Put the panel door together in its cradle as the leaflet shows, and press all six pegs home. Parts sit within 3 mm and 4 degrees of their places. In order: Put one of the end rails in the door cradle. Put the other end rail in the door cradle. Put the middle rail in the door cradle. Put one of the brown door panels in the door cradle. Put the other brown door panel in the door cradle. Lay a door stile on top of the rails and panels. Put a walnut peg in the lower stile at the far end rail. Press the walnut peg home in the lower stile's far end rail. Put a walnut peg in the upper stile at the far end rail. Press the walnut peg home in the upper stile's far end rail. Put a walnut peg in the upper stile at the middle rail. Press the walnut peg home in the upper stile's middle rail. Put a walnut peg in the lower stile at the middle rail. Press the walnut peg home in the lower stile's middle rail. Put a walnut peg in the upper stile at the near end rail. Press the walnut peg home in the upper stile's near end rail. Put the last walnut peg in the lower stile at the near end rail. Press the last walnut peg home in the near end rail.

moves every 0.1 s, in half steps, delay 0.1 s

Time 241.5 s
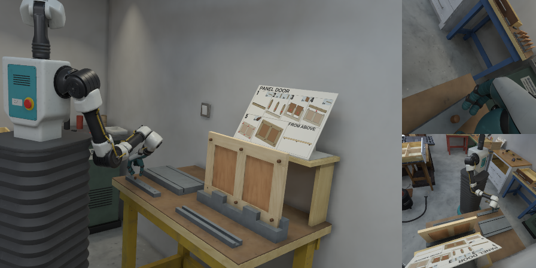C511 R423640675505599516406499535032t515523625i524570625m506570626r490540566l479539559e407597593

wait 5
R498496498
hold
hold
R493506495
R487514494
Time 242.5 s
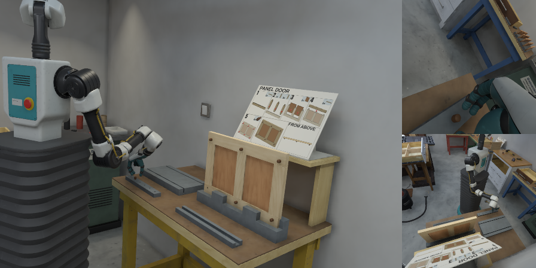C511 R424640674506598517406500535032t515523625i524570625m506570626r490540566l479539559e407597592

R487518496498500500500
R492516499
R496508499
hold
